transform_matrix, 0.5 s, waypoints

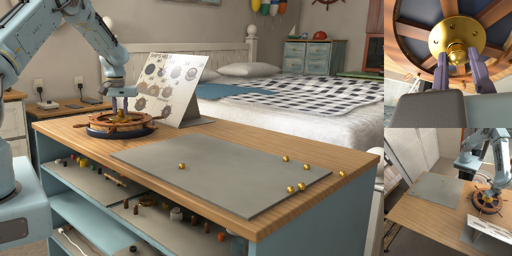R 507 419 74, -1 -1 -100, 83 -56 0, 27. Base. Camera 95 -767 332, 51 82 -25, 85 -53 1
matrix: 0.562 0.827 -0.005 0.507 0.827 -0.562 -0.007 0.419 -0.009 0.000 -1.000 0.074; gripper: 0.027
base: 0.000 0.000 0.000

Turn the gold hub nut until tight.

matrix: 0.999 -0.039 -0.002 0.520 -0.039 -0.999 -0.010 0.426 -0.002 0.010 -1.000 0.073; gripper: 0.000
